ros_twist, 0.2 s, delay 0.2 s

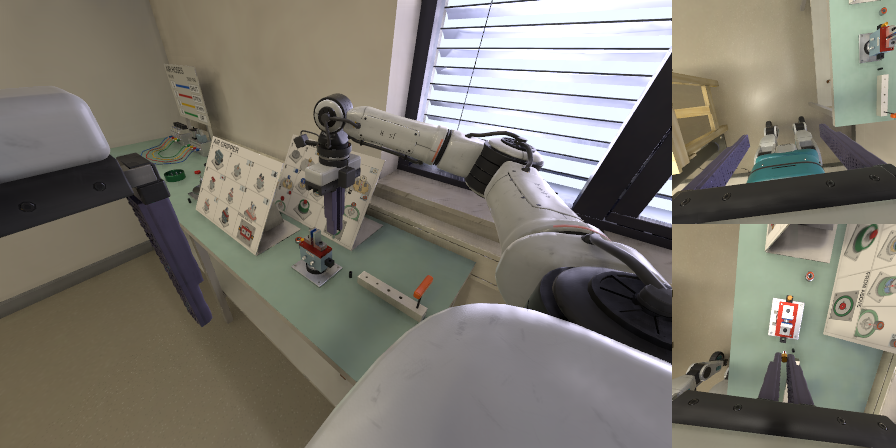R 452 -449 185, 0 0 -100, -1 -100 0, 11. L 304 -24 363, 0 0 -100, 0 -100 0, 128. Base. Head -50 35. Camera 127 -67 544, 53 -63 -57, -77 -64 0

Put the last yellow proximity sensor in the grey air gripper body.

right_twist: {linear: {x: 0.005, y: 0.002, z: -0.097}, angular: {x: 0.00, y: 0.00, z: 0.00}}
right_gripper: {position: 0.007}
left_twist: {linear: {x: 0.000, y: 0.000, z: 0.000}, angular: {x: 0.00, y: 0.00, z: 0.00}}
left_gripper: {position: 0.128}
cmd_vel: {linear: {x: 0.000, y: 0.000}, angular: {z: 0.00}}
head: {pan: 0.00, tilt: 0.00}
